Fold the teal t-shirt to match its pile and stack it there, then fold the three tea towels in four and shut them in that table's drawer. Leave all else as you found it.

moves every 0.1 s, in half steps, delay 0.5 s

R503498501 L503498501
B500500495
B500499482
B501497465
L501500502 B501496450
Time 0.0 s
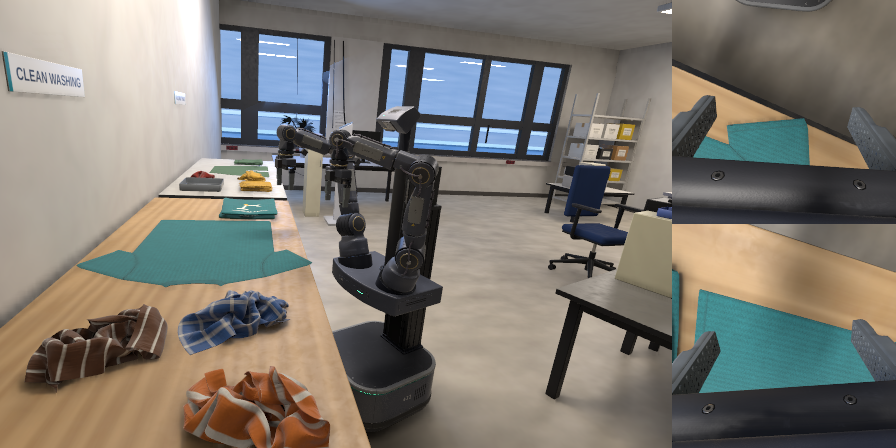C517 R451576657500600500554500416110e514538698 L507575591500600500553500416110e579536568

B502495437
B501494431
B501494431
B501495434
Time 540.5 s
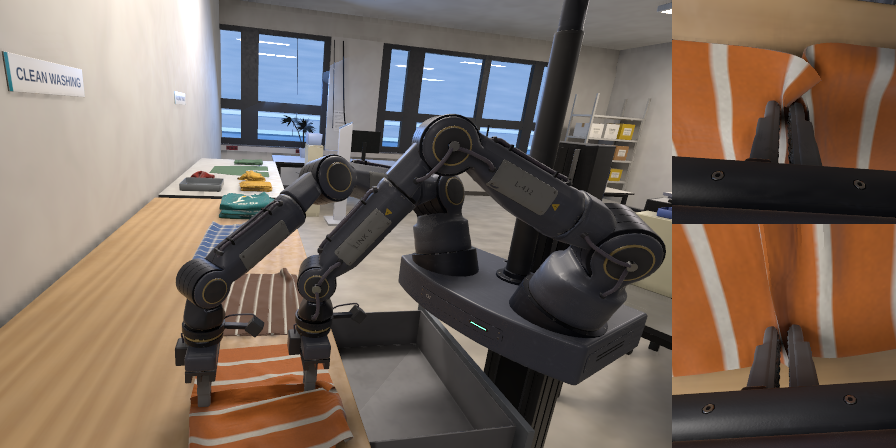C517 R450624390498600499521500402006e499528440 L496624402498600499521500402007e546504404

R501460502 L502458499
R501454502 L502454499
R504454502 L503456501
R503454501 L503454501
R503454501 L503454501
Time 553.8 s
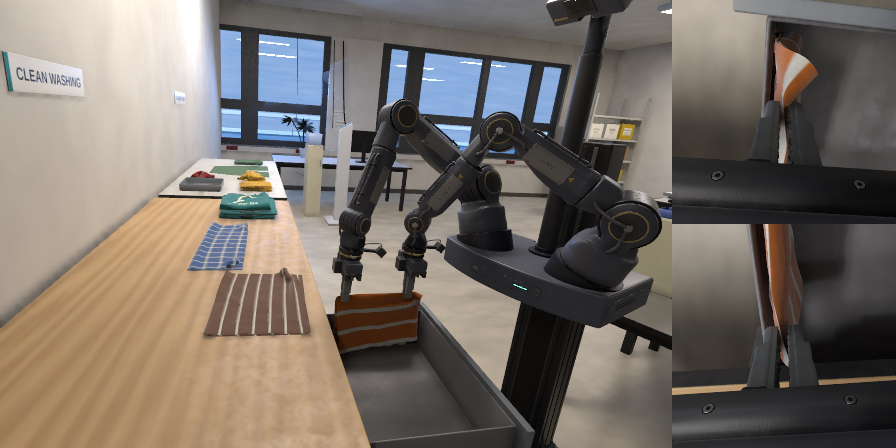C517 R516623494495600499521500402006e545494518 L563623504498600500520500402007e605499488

R504512488501500502500 L502512489
R505516482503500501500 L504518483503500501500
R506518480506500501500 L505520478506500501500
R507516474508500502500 L508516471509500504500
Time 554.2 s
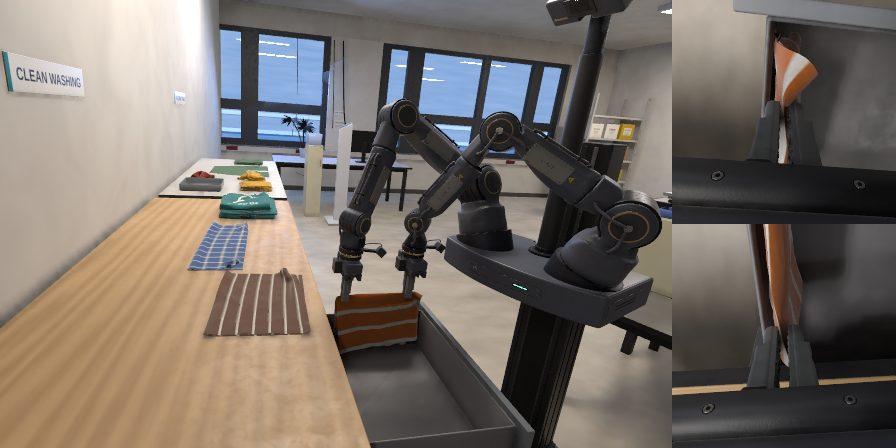C517 R516623494495600499521500402006e545494518 L563623504498600500520500402007e605499488

R508512469511500502500 L511512469511500502500
R509508466512502504500 L510508467511500502500
R510508467512502504500 L508506469511500502500
R510508467511500502500e511518455 L508506469512500504500
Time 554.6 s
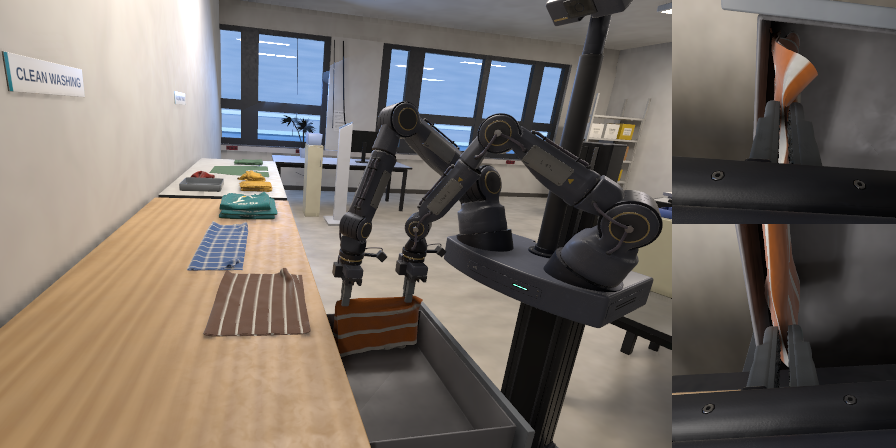C517 R516626491495600500521501402006e545496515 L563625502498600501520502402007e604500487

R508508469511500502500 L508508469514500503500
R508510469511500502500 L509510470513500501500
R509512470511500502500 L508512469510500501500
R509514470511500502500 L507514470511500502500
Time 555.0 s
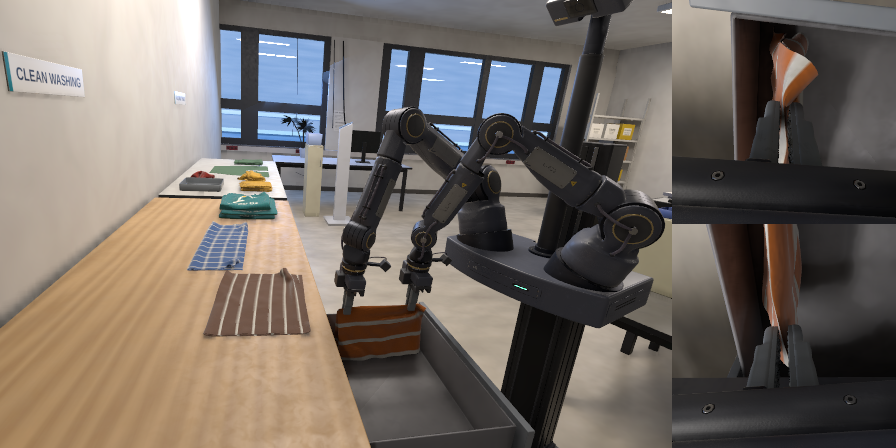C517 R517629485493599508520509402006e547499504 L565628495496600509520509402007e599499478

R509514470511500502500 L508516471511500502500
R508514471511502502500 L508516469511500502500
R506514472509500504500 L509516470511500502500
R507516474509500504500 L508516471511500502500
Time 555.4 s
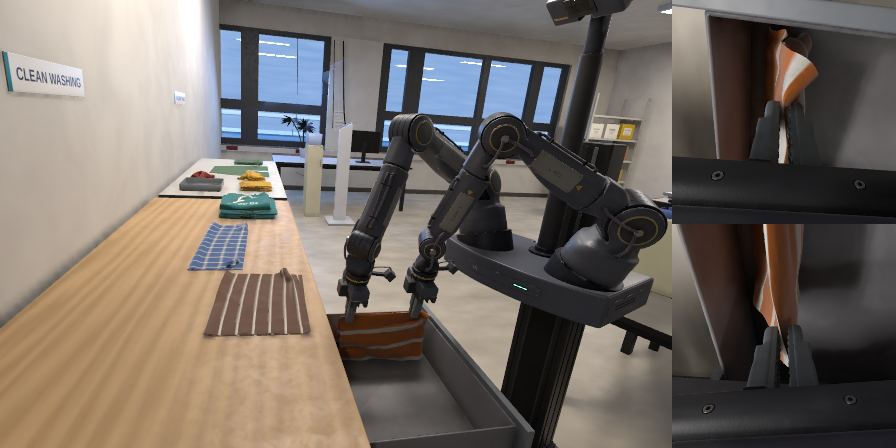C517 R519631479491598516520517403006e550503494 L566630489495598517520518404007e595500465

R507518474511500502500 L507516474511500502500
R507520474511502502500 L507518474509500504500
R505522475511500502500 L508522476508500502500
R507522477511500502500 L508524479510500501500
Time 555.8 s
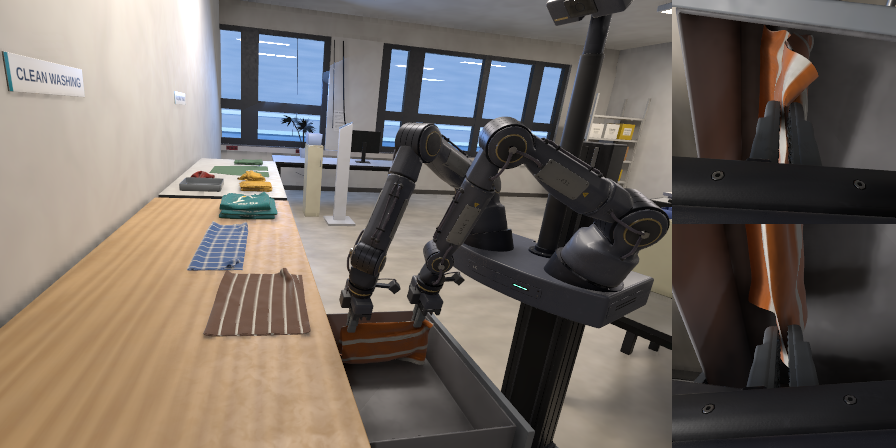C517 R520634473490597523518525405006e554508486 L567634483493597525519526405007e592503451

R507524477509500504500 L506524480511500502500
R505524478509500504500 L506526480511500502500
R503524482511500502500 L504526481511500502500
R503524482511500502500 L505528482511500502500
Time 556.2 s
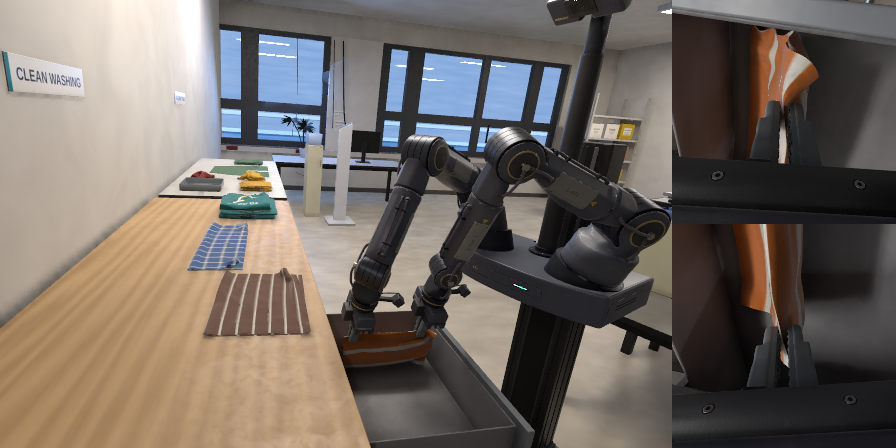C517 R522639467488594532518533407006e557517477 L569638477491594532519533408007e590510434

R504526483509500504500 L506528484511500502500
R506528484509500504500 L505528485511500502500
R507528486509500504500 L503528486511500502500
R506530487510502501500 L504530488511500502500
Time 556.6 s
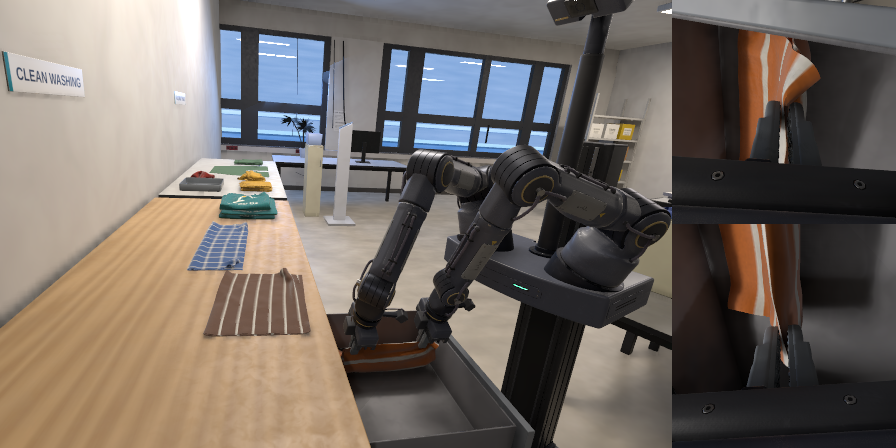C517 R522644462487592538517540410006e560523473 L570643473490592539518540410006e591517424

R504532488510502501500 L504530488509500504500
R502526492508500502500 L504524491508500502500
R502516496 L501516494
L502508499503500501500
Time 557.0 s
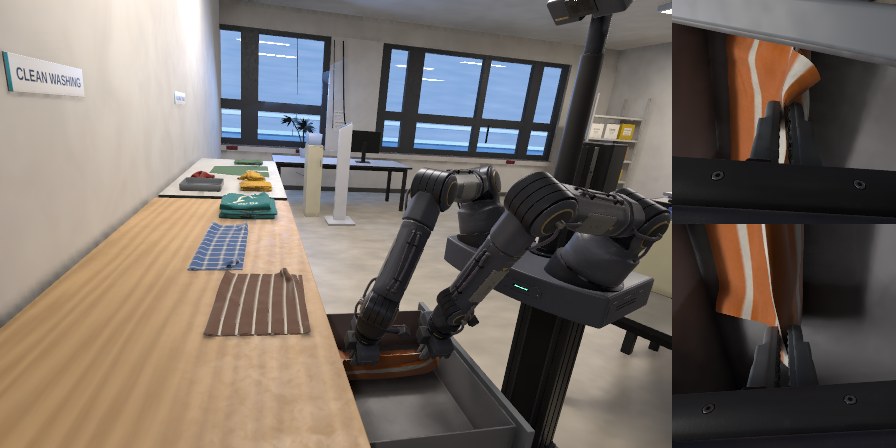C517 R523650459485588544516546413006e562534469 L570649469489588546518547413006e594527411

R501502502
R501500502
L501498502
hold
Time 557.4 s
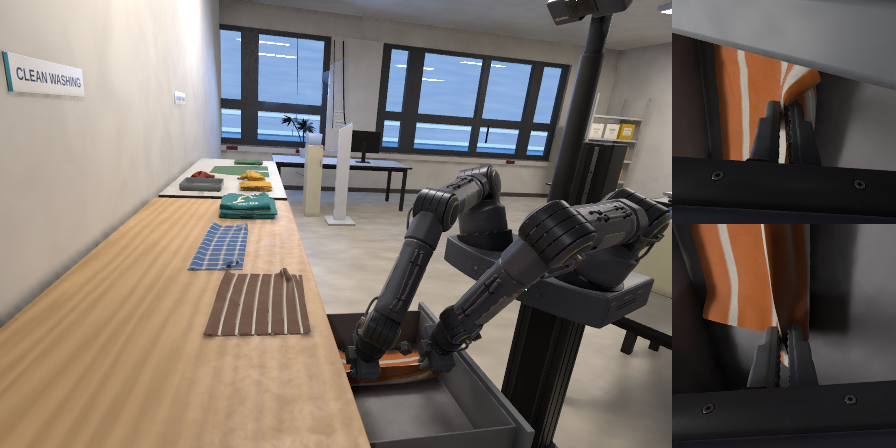C517 R524656456485585550515552416006e565546467 L571655467488585552517553417006e599539401

hold
R499498503
L501498502
hold
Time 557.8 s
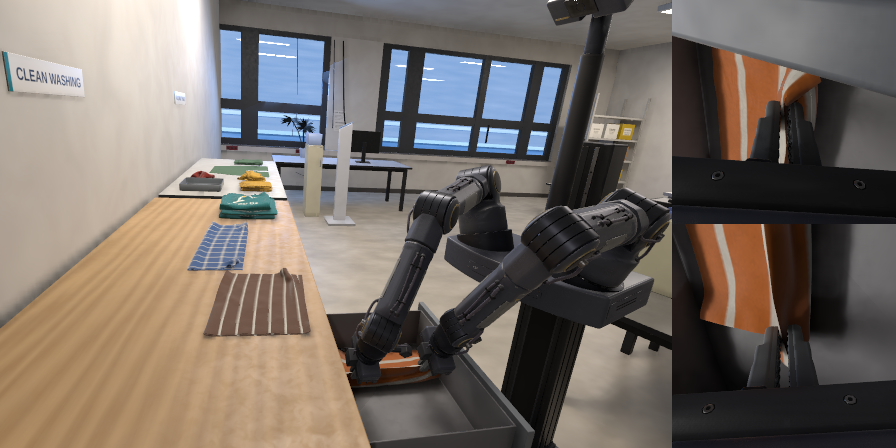C517 R524656456485585550515552416006e565547467 L571656467487584552517553417006e599540401

hold
R502500496 L502500496
R503500493 L502502492
R505502490 L504502488
R504500488 L505502490
R504500488 L505500490
R504500488502500499508 L502500489500500500508
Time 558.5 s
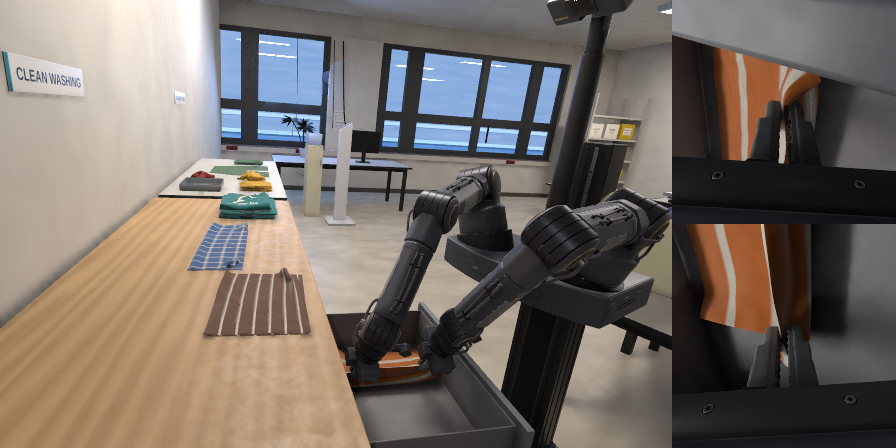C517 R523656457485585550515552416006e565547467 L571656467487585552517553417006e599539401

R504502491 L502500492
R502500496501500502518 L501498494500500500518
R502498499 L502498496
R502496499 L502498496
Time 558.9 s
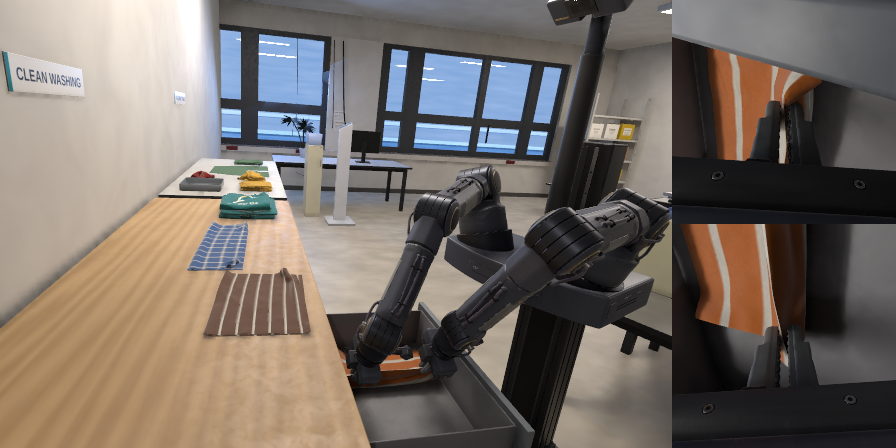C517 R524657454485585550515552416006e566549467 L571656465487584552517553417006e600540399

R502496499
R502496499 L501498497
R502496499
R502498499 L502498499
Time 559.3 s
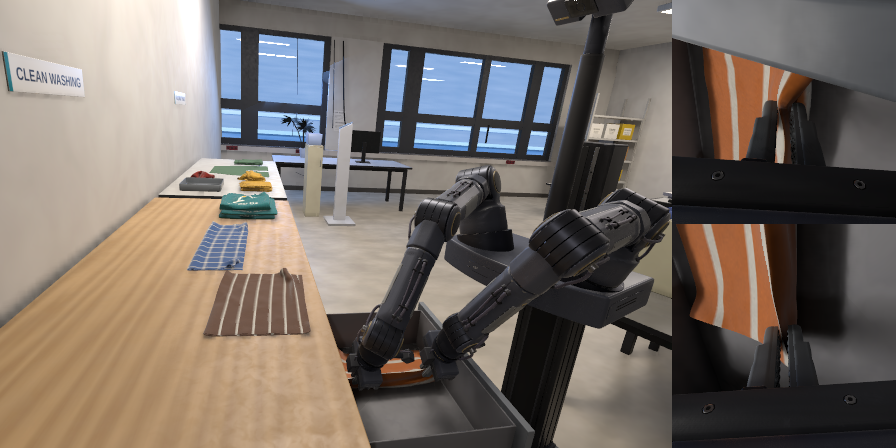C517 R524657452484585551515553417014e567551466 L572656463487584552517554417024e602540397

R502498499 L502498499
R503496498 L502496496
R506486491 L504486491
R506474484499500498503 L505472485500500500503
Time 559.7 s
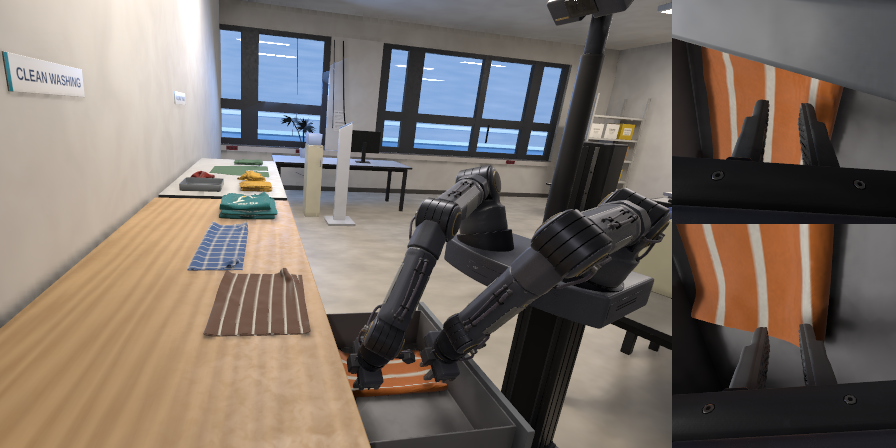C517 R524657452484585551515553417024e567551466 L572656462487584552517554417024e602540397

R507458481497500499500 L506456480497500499500
R505448482494500499508 L506446480494500499508
R504440488489500498500 L505440485487500499500
R501438497483500496505 L502440489482500497505
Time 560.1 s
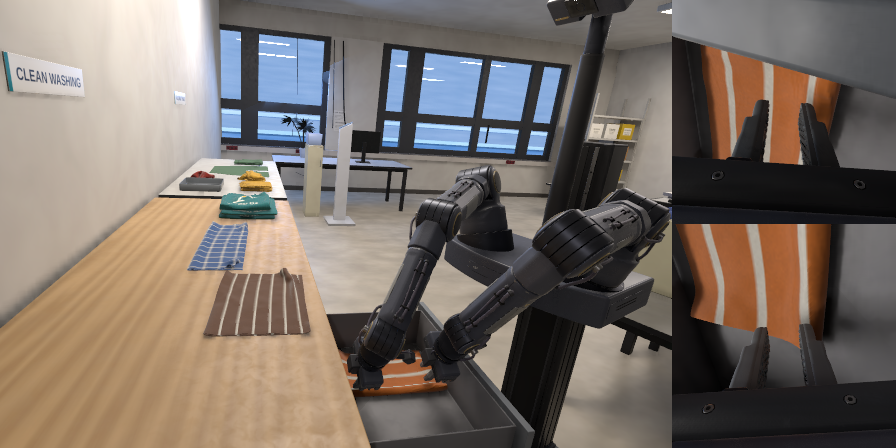C517 R525656451484585551515553417024e567551466 L572656461487584552517554417024e603539396

R499436503479500497500 L500440493481500496500
R502438503479498497506 L500440496480500494506
R503436501481498496500 L500438496480500494500
R502434503481500496505 L500434496479500497505
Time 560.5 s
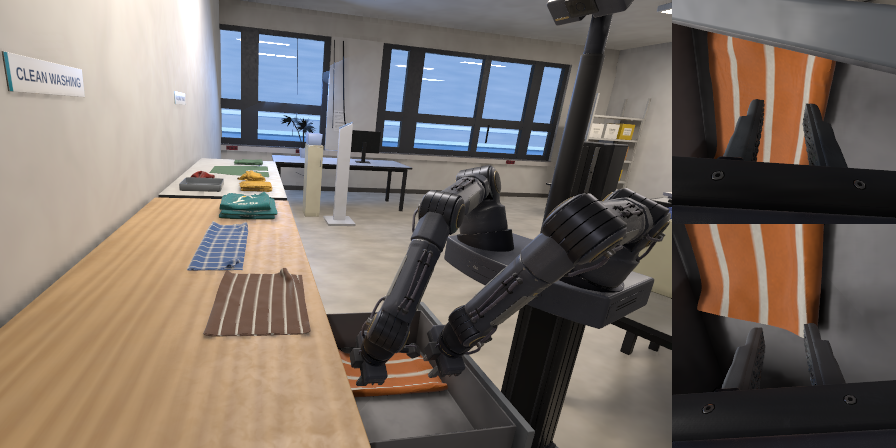C517 R526649447485586549515551416032e568545465 L573648457488585551517552416032e604531395

R499432506480500494500 L500434496479500497500
R500434507481498496500 L499434498481500496500
R497448507483500496500 L499448498485500495500
R499464503489500498500 L499464498489500498500
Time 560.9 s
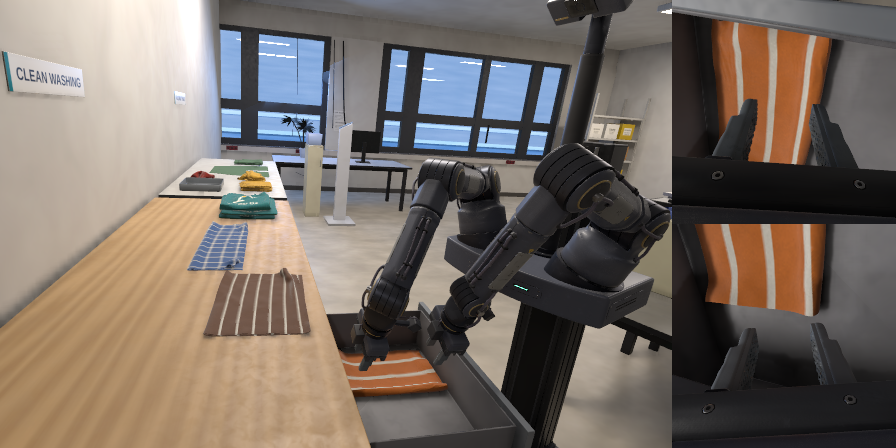C517 R526635447487592536517538409043e565520469 L573634455490592537519538409043e601506411

R501480502 L499482498
R503492501500500500505 L500494500497500499505
R501498502500500500500
hold
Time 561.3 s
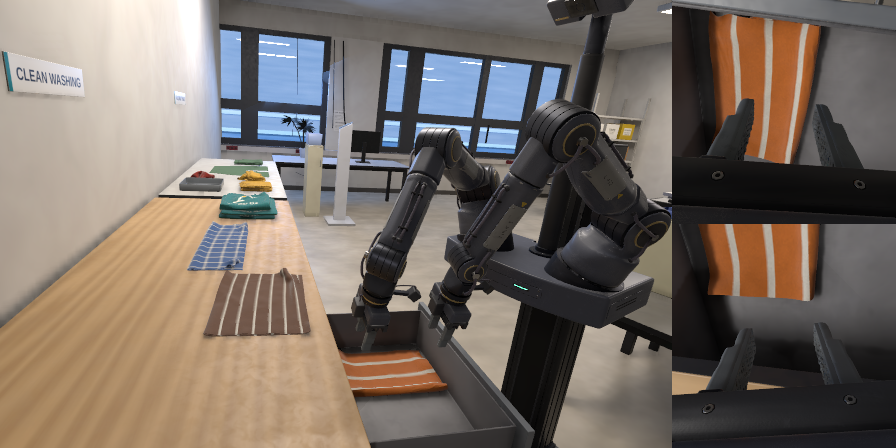C517 R526623448489597524519526405048e563508476 L572622454493596525519526405048e603493423

L503500501500500500497
R503500501500500500505
R503500501500500500497
L501498502
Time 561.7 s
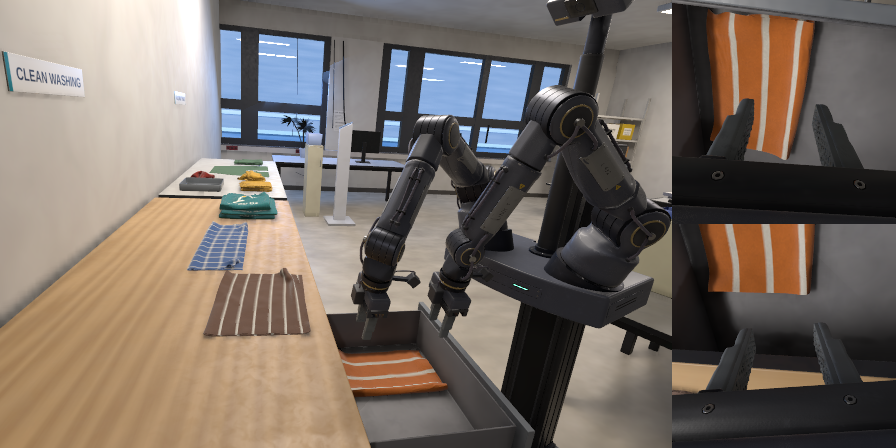C517 R526618448491598519519521404048e562503480 L572618454494598520520521404048e604488429

hold
hold
hold
hold
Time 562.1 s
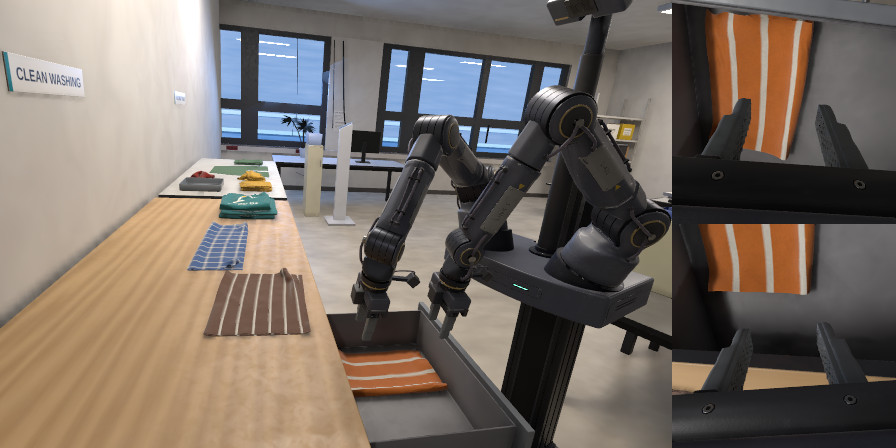C517 R525618448491598519519520404053e562503480 L572618454494598520520521404053e604488429

hold
hold
hold
L502500499
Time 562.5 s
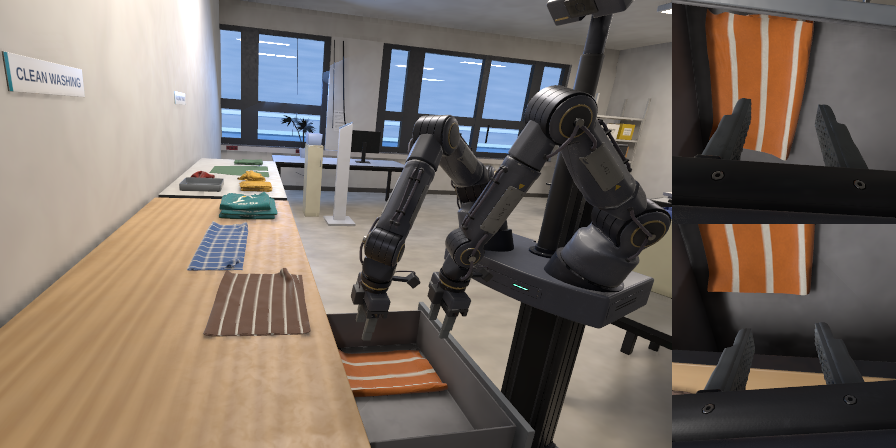C517 R525618448491598519519520404050e562503480 L572618454494598520520521404050e604488429

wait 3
R503482501499498498504 L504484488499498498500
R503466501496494498503 L508468471496494498505
R504450500495490496500 L512452452494490499500
R507444500494488494500 L516444440493488497504
R510442501493486493500e493464540 L516440433494486494500
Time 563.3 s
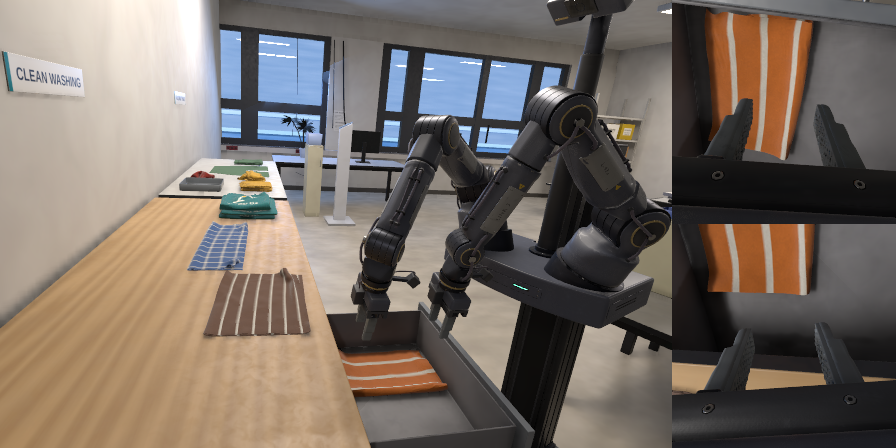C517 R525618448491598519519520404050e562503480 L572618454494598520520521404050e604488429

R511444502493486493504e494466542 L512442433494488494500
R513446501493488493500e496468538 L511446431492488495500
R515448498493488493505 L512452430492486495504
R516450499494486494500 L511454431492486495500
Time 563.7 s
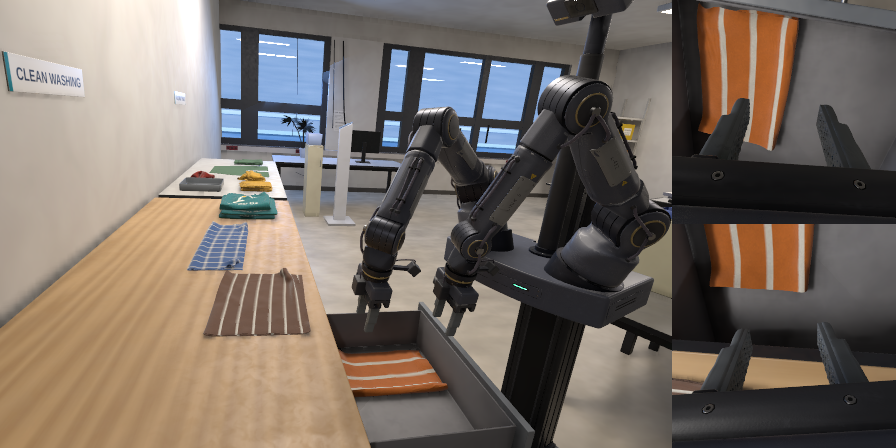C517 R526611448492598516525518405053e562499483 L574611446494598517525518405055e609484427

R519454497494484494500 L509456432492484495505
R526456496493480497500 L503458434495482496500
R535456492494478499500 L496460434496478498500
R545456485496476500500 L487462432496476498500
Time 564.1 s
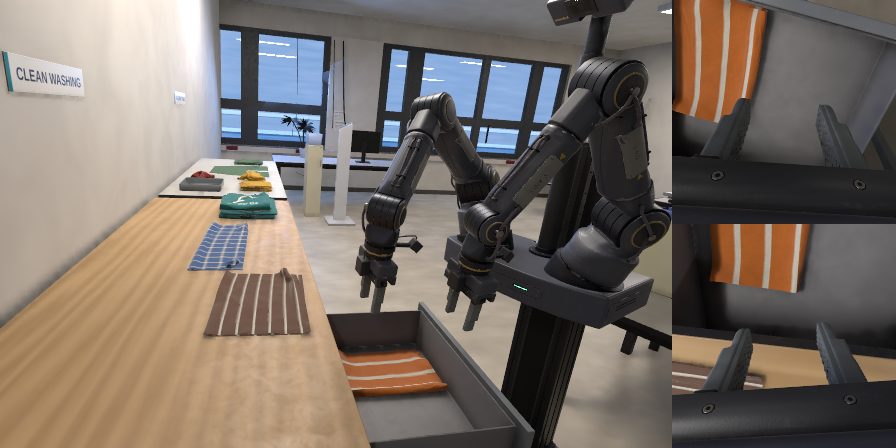C517 R528599448496599510535510407058e562489493 L577598430497599512536512407054e622474424

R552458481497476499503 L480464432496476498500
R563458476497474499500 L469464425494474499505e487508499
R569462475496476500504 L461468428494476499503e477514498
R583464471494476499500 L453470430496476498500
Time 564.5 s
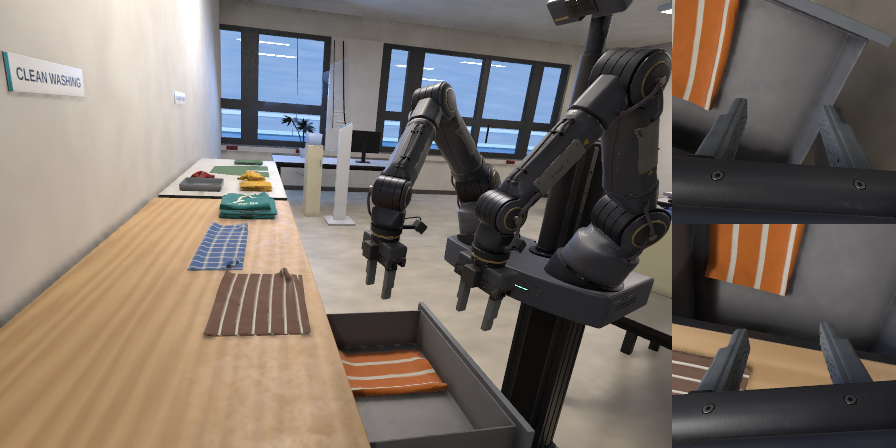C517 R532590447498600505546506411058e563484497 L577590418498600508546508412059e627471423

R588466467496476498506 L450472432496476498500
R596466460497476499500 L442474428494476499500
R592472462496478500500 L444478431494478499500
R576478470496482500500 L456484445496482498500
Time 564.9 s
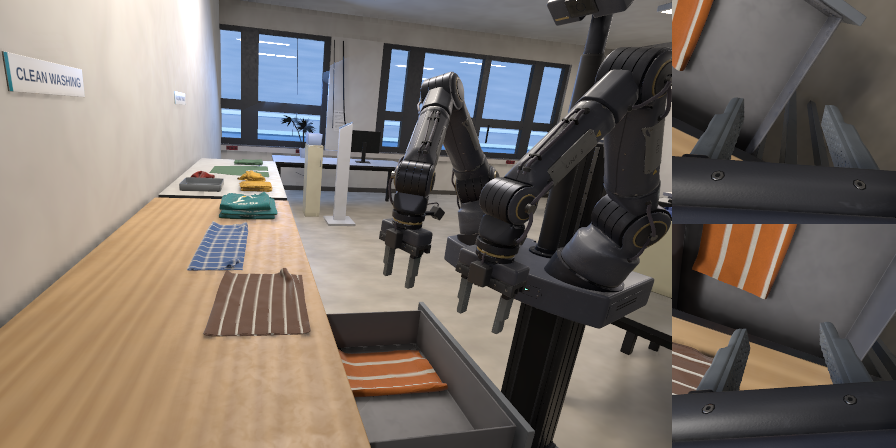C517 R544582442497600502561504421058e568478500 L572583403498600505561505421064e628471421

R553488483497488499500 L470490464497488499500
R526494493499494498500 L485494484498494501500
L495496496498498501504
R501498502
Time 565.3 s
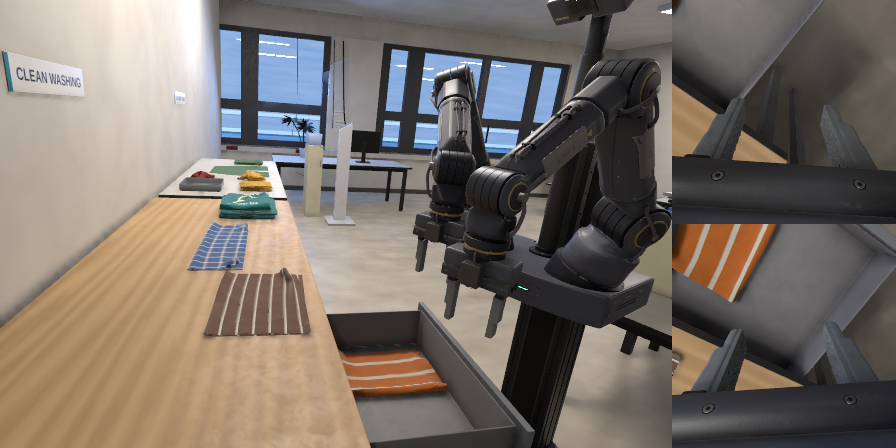C517 R562575435497600499574501432064e575473500 L561577388499600502574502432062e621476419

R502500503500500500500
hold
R501498502
L501498502500500500497
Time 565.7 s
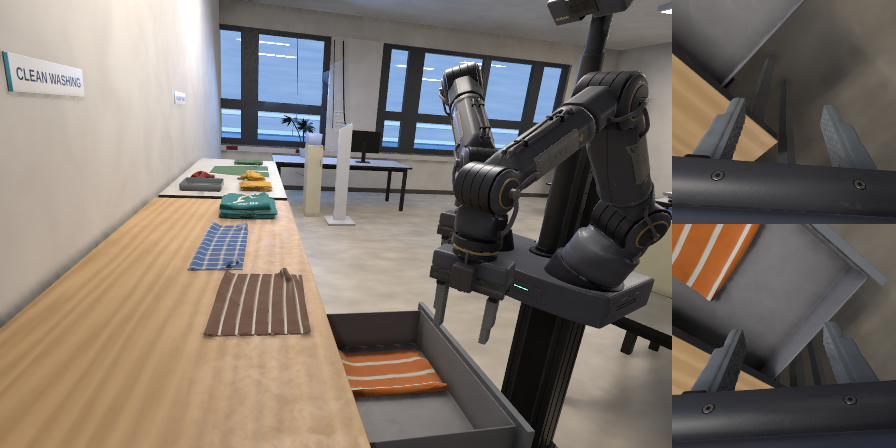C517 R571573431498600497579500438064e579472499 L556576381500600501579500438062e616482417

hold
hold
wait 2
L502498503
hold
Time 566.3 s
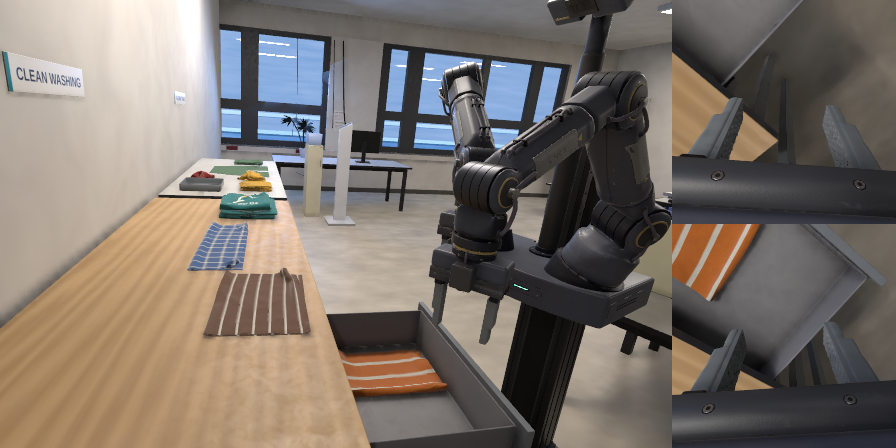C517 R571573432498600497579500438064e579472499 L555576381500600500579500438066e616482417

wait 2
B501500497
B506499489
B514498477
B522497464
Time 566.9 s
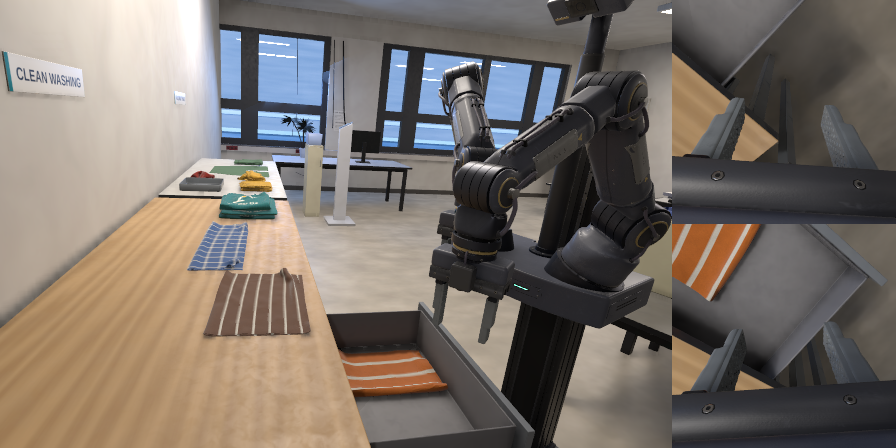C517 R571573432498600497579500438064e579472499 L555576381500600500579500438063e616482417

B528496452
B534495441
B538494434
B541492428
B544491422
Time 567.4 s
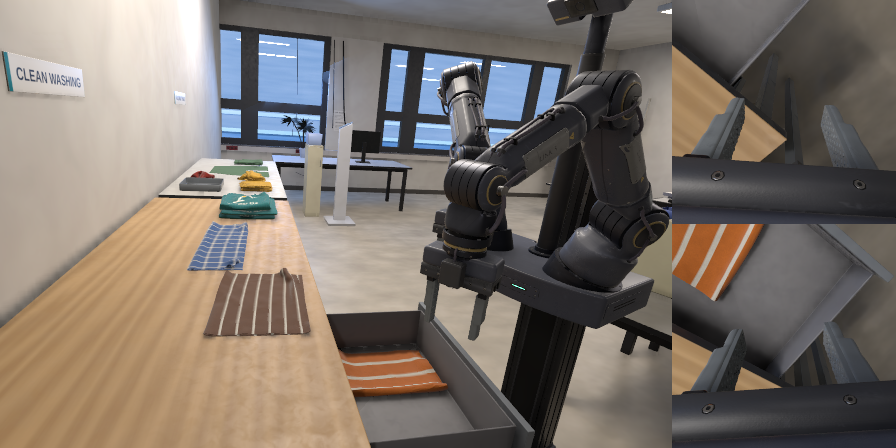C517 R568573433497600497577500436064e577472500 L550575383500600500577500436063e611482417

B547491418
B547492419
B544492423
B542493427
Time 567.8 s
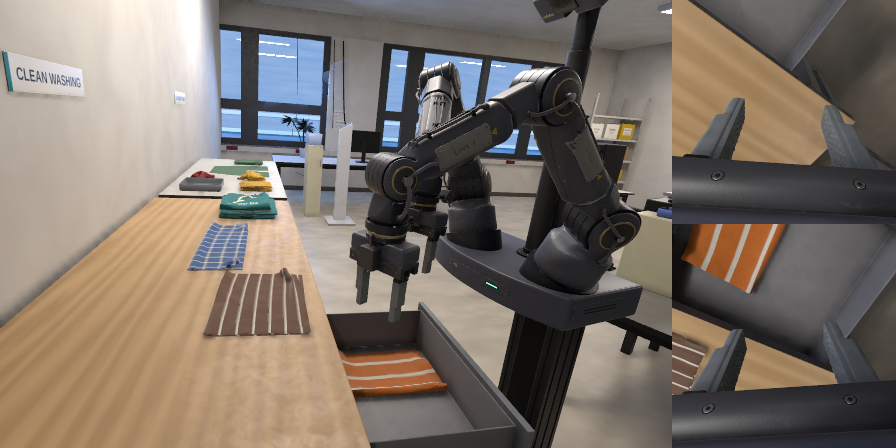C517 R545573443497600498565500424064e565472508 L519576396500600500565500424063e585482420

B539493432
B534494440
B529495450
B522497463
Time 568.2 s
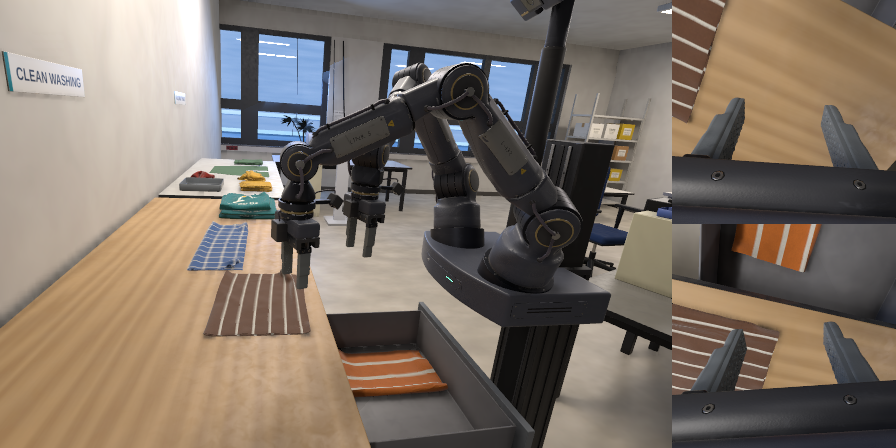C517 R513573466497600498544500410064e549472525 L477576427500600500544500410063e543482435

B515498475
B506500488
hold
hold
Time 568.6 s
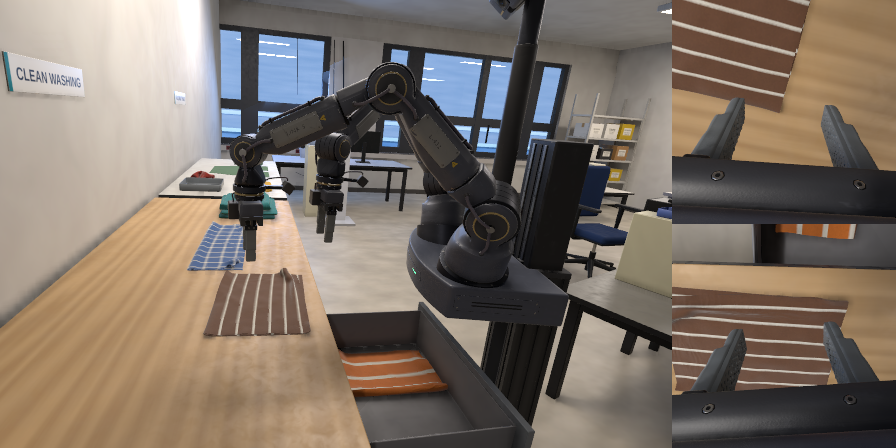C517 R495573487497600499527500404064e541472538 L452576456500600500527500404063e520482451

hold
hold
hold
hold
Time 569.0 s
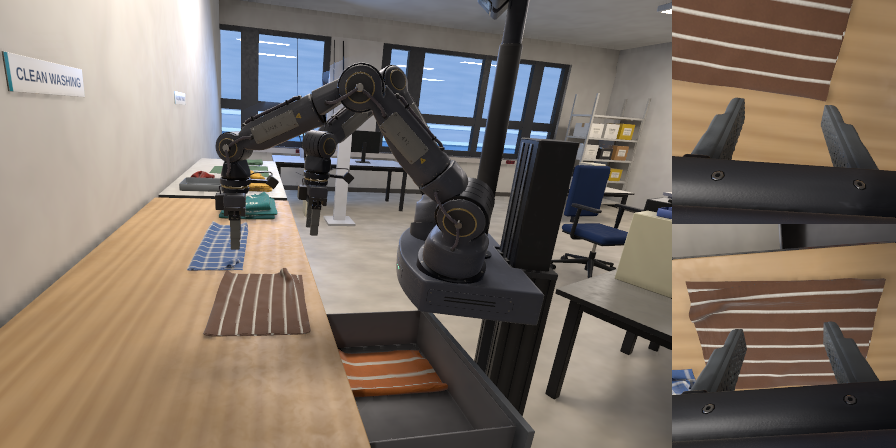C517 R490573495497600499521500402064e539472542 L445576467500600500521500402063e515481455

R499516498 L493512512
R495538496 L481528526
R488562496 L470548538
R487578494 L464560544
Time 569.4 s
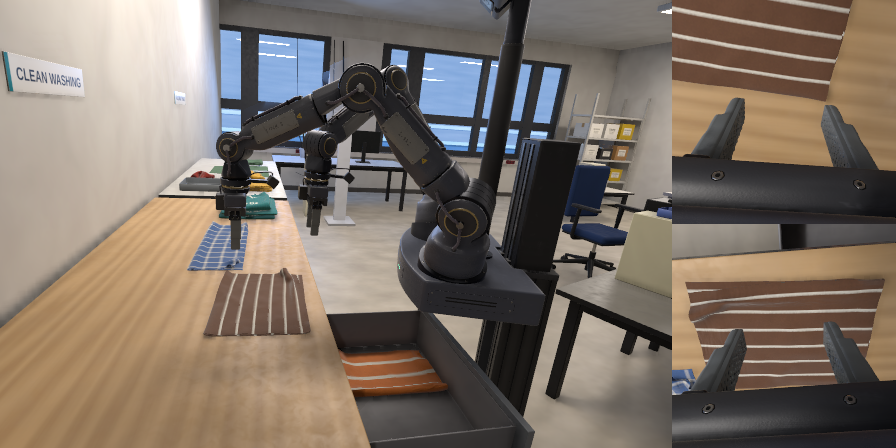C517 R490573495496600499521500402064e539472541 L445576466500600500521500402063e514482455

R487584494 L467570545
R488582493 L471572540
R490584495500500500500 L479578537
R488582496 L484578534
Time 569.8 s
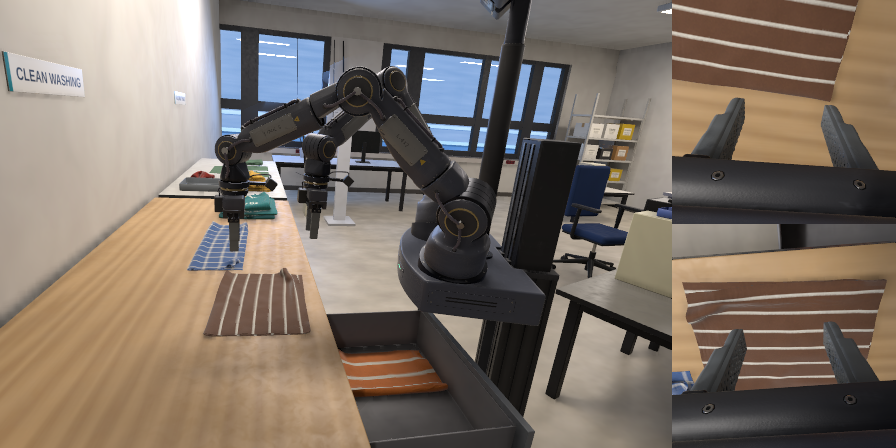C517 R489577494496600499521500402064e537473540 L443578469500600500521500402063e512484457

R490580495499500498500 L488582529
R490576495 L489582524
R493560497 L494566516
R496538498500500500500 L496544509
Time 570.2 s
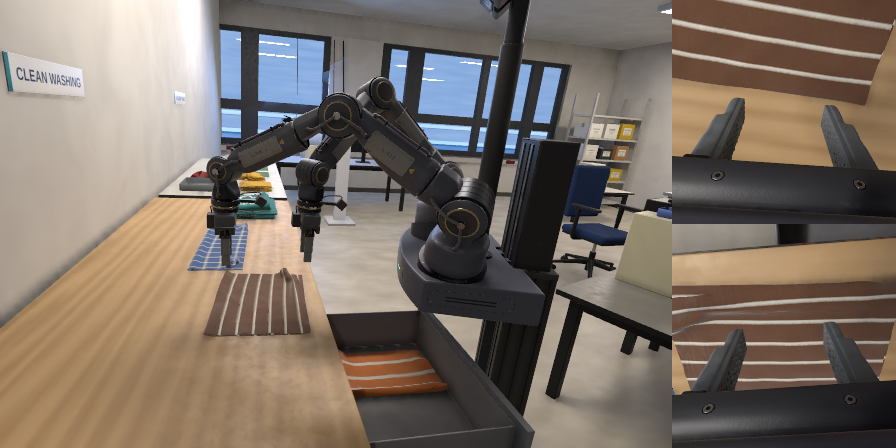C517 R486594493497600499521500402064e529482534 L436593477501600500521500402063e504498463

R502518499 L500520504
hold
hold
hold
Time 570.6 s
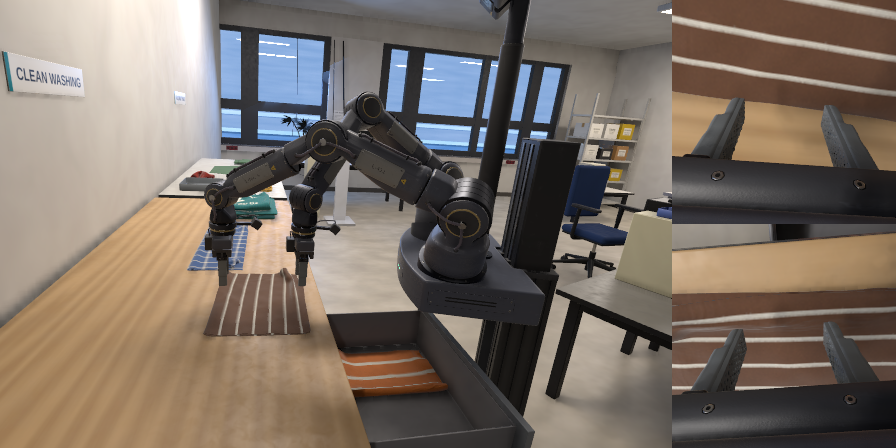C517 R483611492498600499521500402064e521493529 L432610483501600500521500402063e498512467

R498508501500506500500 L502508503500508500500
R496520500500514500500 L503520505500514500500
R497528499 L503528505
R499528498 L500528504499504503500
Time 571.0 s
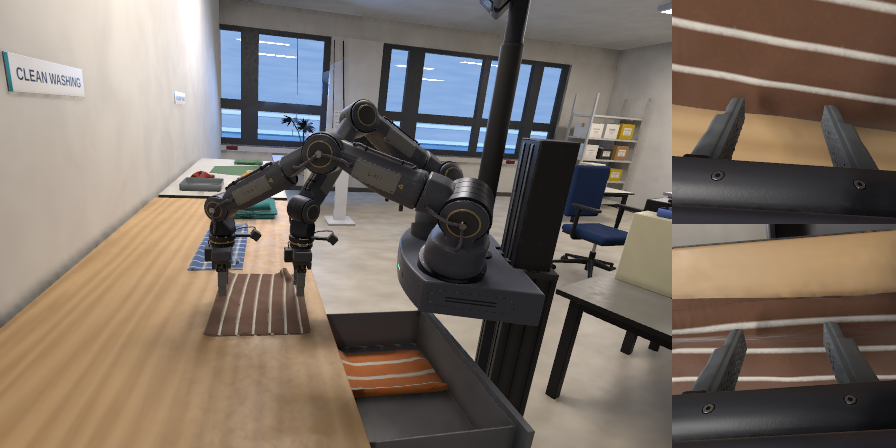C517 R483616491498600499521500402064e519497527 L432616485500600500521500402063e497516468

R501526502 L501524502
R501522502 L503520501500500500500
R501516502 L503516501
R502510499 L501512502
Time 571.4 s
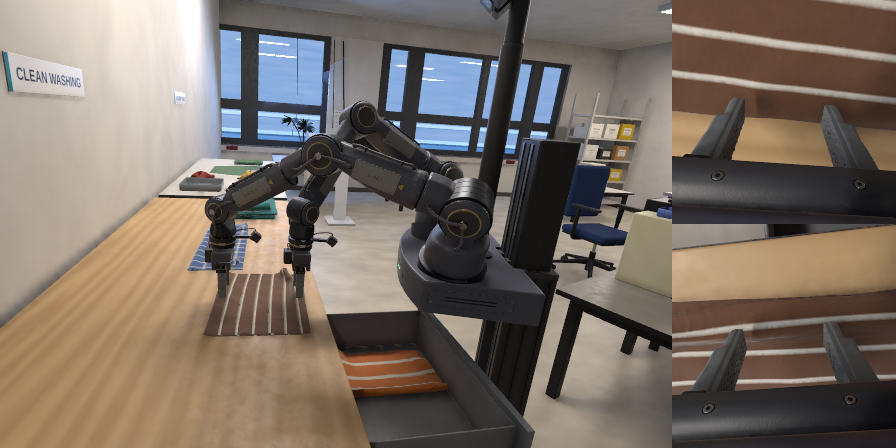C517 R482618492499600499516500401064e518498526 L432618485500600500516500401063e497518468

R502504499
hold
hold
R503504501500500500496 L503500501500500500496
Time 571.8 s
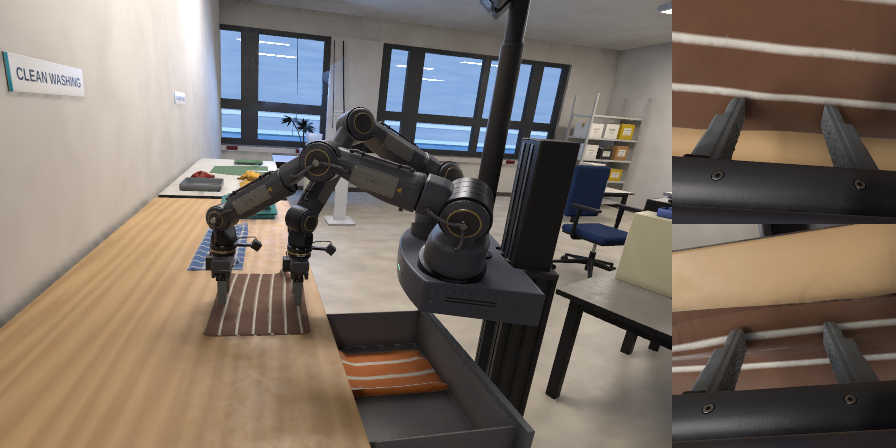C517 R482624491499600499515500401064e517502525 L432623486500600500514500401063e496522469

hold
hold
hold
hold
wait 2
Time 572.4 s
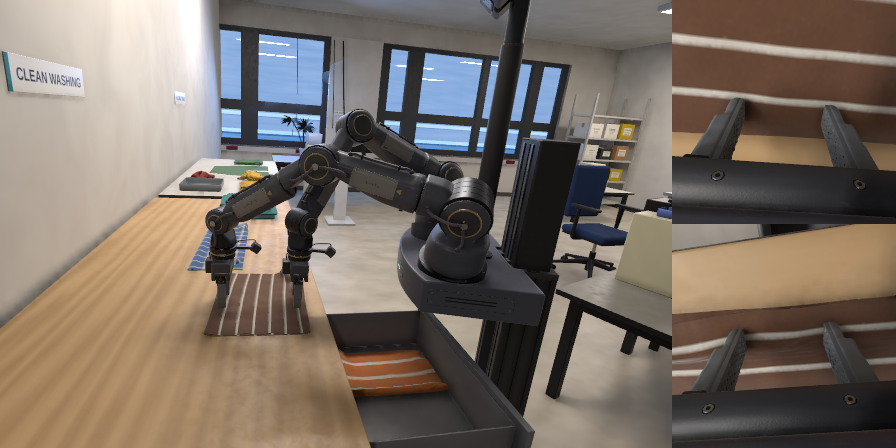C517 R482625491499600500515500401064e516503524 L432625486500600500514500401063e495524469

hold
R503504501500500500496 L502500499500500500497
hold
R503504501500500500495 L502500499500500500495
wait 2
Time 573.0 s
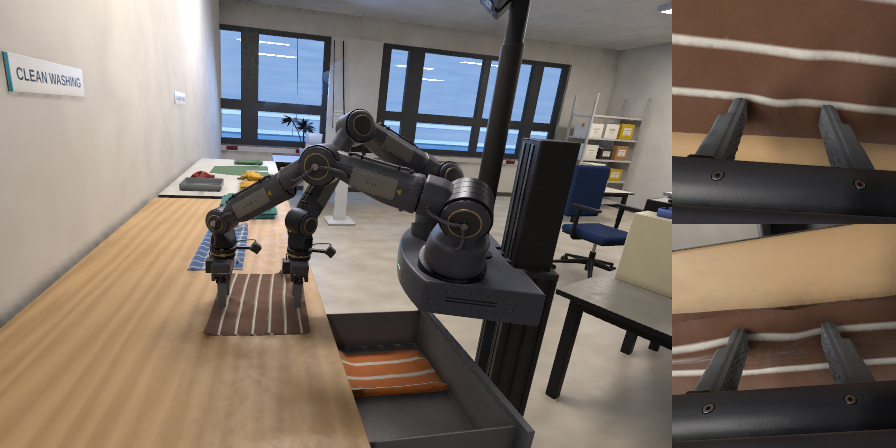C517 R482625491499600500514500401060e516503524 L432625486500600500514500401060e496524469

hold
R503504501500500500496 L503500501500500500497
hold
R503504501500500500496 L503500501500500500496
